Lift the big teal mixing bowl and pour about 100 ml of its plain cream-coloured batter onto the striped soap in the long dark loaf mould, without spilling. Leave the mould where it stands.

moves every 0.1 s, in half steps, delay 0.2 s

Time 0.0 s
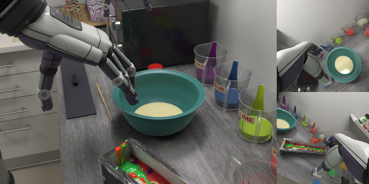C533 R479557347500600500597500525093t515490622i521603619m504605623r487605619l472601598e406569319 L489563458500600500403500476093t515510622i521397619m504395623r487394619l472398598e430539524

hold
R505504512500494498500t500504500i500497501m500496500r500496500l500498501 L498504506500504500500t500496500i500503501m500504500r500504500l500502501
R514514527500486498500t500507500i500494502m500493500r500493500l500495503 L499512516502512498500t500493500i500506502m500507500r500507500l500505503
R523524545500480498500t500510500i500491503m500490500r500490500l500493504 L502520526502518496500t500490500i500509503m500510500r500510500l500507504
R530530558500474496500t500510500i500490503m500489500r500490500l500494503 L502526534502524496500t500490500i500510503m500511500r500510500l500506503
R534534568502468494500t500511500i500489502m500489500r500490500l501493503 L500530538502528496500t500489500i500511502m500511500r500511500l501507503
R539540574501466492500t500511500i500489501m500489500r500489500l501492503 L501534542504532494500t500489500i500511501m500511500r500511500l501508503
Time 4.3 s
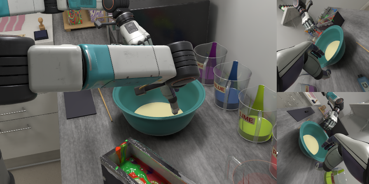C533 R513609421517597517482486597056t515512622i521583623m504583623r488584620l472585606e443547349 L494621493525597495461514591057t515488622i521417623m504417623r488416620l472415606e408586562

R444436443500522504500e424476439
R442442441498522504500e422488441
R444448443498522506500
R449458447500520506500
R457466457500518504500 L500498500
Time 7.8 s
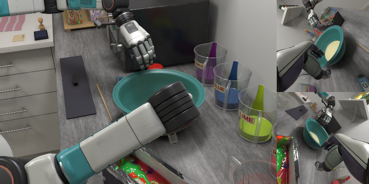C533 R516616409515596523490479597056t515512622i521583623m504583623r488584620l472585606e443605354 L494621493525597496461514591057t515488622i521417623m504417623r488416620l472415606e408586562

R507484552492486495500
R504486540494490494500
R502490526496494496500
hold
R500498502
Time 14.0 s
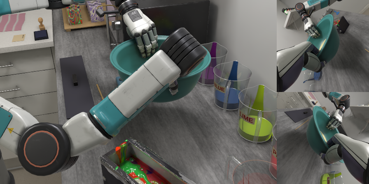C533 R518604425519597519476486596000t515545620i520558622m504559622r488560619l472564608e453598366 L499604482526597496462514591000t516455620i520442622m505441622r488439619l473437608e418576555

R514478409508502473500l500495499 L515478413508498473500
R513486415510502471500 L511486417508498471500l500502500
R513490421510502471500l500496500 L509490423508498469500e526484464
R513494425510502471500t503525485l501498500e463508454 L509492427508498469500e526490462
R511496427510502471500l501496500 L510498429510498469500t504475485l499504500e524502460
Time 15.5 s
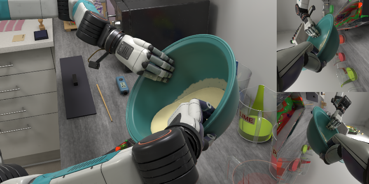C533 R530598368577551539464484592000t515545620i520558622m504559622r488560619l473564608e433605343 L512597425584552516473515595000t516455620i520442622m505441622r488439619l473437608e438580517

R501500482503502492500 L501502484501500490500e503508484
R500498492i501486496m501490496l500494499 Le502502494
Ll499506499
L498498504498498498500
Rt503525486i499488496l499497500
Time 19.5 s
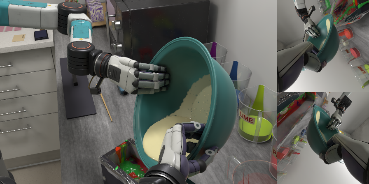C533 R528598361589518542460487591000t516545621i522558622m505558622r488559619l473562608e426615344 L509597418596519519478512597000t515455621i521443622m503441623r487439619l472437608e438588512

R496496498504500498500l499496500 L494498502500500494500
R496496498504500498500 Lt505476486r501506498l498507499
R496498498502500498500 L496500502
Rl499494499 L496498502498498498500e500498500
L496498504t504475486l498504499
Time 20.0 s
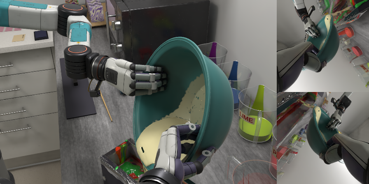C533 R527598361589515542459487590000t516545621i522558622m505558622r488559619l473562608e425617344 L508597418597515519479512597000t515455621i521443622m503441623r487440620l472437608e438589512

hold
Rl500496499
Ll498502500
Rl499497500
Rt502524486l499498500
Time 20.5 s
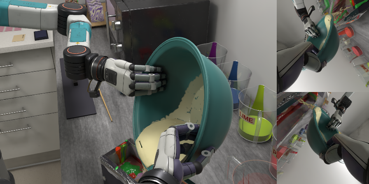C533 R527598361589515542459488591000t516545621i522558622m505558622r488559619l474562608e425616344 L508597418597515520479512597000t515455621i521443622m503441623r487440620l472437608e438588512

Lt504476487l498504499
Rt502526486i498486495m500489495l499494499
hold
Ll498502500
Rt503527485i499485495l500496499
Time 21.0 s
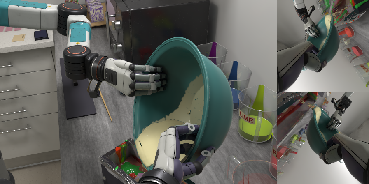C533 R527598361589515542459488590000t515545621i521558622m504558623r488559619l473562608e425616344 L508597418597515520479512597000t515455621i521443622m503441623r487440620l472437608e438588512

hold
Rl500497500
Rl499498500
hold
Rm500488495l499494499
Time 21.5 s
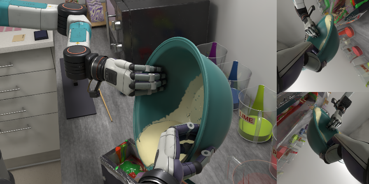C533 R527598361589515542459488590000t515545621i520558622m504558623r488559619l473563608e425616344 L508597418597515520479512597000t515455621i521443622m503441623r487440620l472436608e438588512

hold
hold
Ri501485495r500496499l500497499
hold
hold
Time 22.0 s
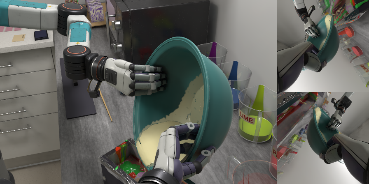C533 R527598361589515542459488590000t515545621i520557622m502558623r488559619l472562608e425616344 L508597418597515520479512597000t515455621i521443622m503441623r487440620l472436608e438588512

Ri499486496l499499500
hold
hold
R502498502502502504500 L500498504498500502500
R504498502500502508500 L504498506496500504500
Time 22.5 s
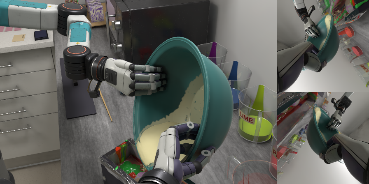C533 R527597361589515542459488590000t515545621i522557622m502558623r487559620l473563608e425616344 L508597418597515520479512597000t515455621i521443622m503441623r487440620l472436608e438588512

R508498503497500512500 L508500507495498510500
R510498503495500514500e509476489 L510500507493498514500l499504500
R512498503495500516500 L510500507493500516500
R510500503495500518500 L510500507493500516500
R508498503495502516500 L510498507493498514500i500513496l498506499
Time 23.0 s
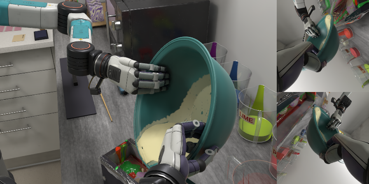C533 R529598362588524542461487591000t515545621i522557622m502558623r487559620l473563608e428612343 L510598418595524519477513597000t515455621i521443622m503441623r487440620l472436608e438586512

R508498501497502514500 L506498506493498512500
R506498502499500510500 L504498506495500508500t504475487i499514495m502511496
R504498500499500508500m502487494r501495498 L502498506496500506500t503474486m501511496r500505498l498504499
R500498500
R498496498500502502500 Ll499503500
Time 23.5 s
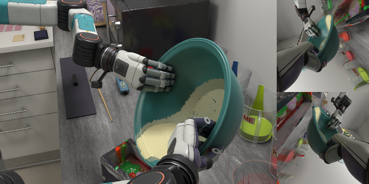C533 R531599363584536541462485591000t515545621i522557622m503558623r487559620l473563608e431607343 L513598419591536518476514596000t515456621i521443622m504442623r487440619l472437608e439583513

Lt504474486i500514495m501512495l499502500
hold
Ll498505499
hold
hold
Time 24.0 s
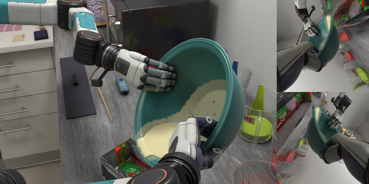C533 R531599363584537540462485592000t515545621i522557622m503558623r488559619l473563608e431607343 L513598419591537517476514596000t515455621i522443622m503441623r487440619l473437608e439583513

Ll498502500
hold
hold
Ll499504499
hold
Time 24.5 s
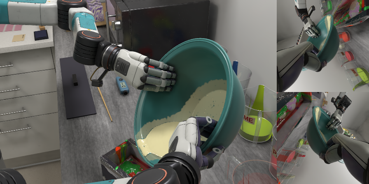C533 R531599363584537540462485592000t515545621i522557622m503558623r488559619l473563608e431607343 L513598419591537517476514596000t515455621i522443622m503442623r487440619l472437608e439583513

hold
Ll498502500
hold
hold
Rm502486493r500496499
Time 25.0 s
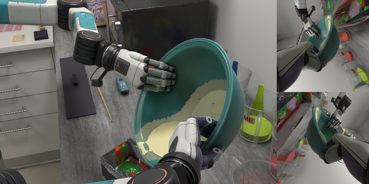C533 R531599363584537540462485592000t515545621i522557622m503558623r488559619l473563608e431607343 L513598419591537517476514596000t515455621i522443622m503441624r487440619l473437608e439583513

hold
hold
hold
hold
R502498502499500508500 L504500506496498504500
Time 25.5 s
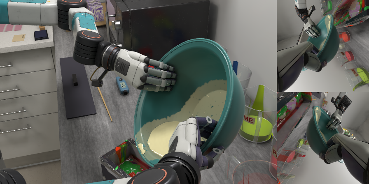C533 R531599363584537540463485592000t516545621i522557622m505558623r488559620l473563608e431607343 L513598419591537517476514596000t515455621i522443622m503441624r487440619l473436608e439583513

R506498502497500514500 L508500507495498512500
R510498501495502516500 L508498507493500516500
R510500501493502520500 L508500505491500519500m501513494l498503500
R510500503494502524500 L510500507491498523500
R508498507492502527500 L511500513492498525500
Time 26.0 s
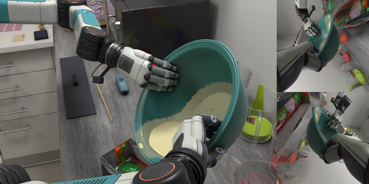C533 R533599363580546539464485592000t516545621i522557622m505558623r488559620l473563608e435603343 L514599420587547516475515596000t515455621i522443622m503441624r487440619l473436608e439581513

R500492528492500529500 L500494534490498527500l499505499e496472528
R489486553492502529500 L488488557488498529500
R480484571490502529500 L483484575488498529500
R477486578490502531500 L479488583490498529500l499503500
R479488579492502531500 L479490585490498529500
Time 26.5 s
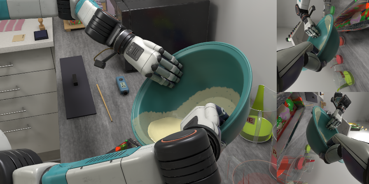C533 R533599371565567534468484593000t516545621i522557622m505558623r488559620l473563608e440598346 L514598428572568511470516594000t515456621i522443622m503442623r487440619l473437608e437574521

R479492581492500531500m500487493r500495498 L479492587490498529500
R477492586490500531500 L478494592490498529500l498505499
R476494590490502529500e524492527 L478498596490498529500
R476500592492502529500 L476502600490498529500
R474504594492502529500 L476506600490498529500m502513494l499503500e458506563
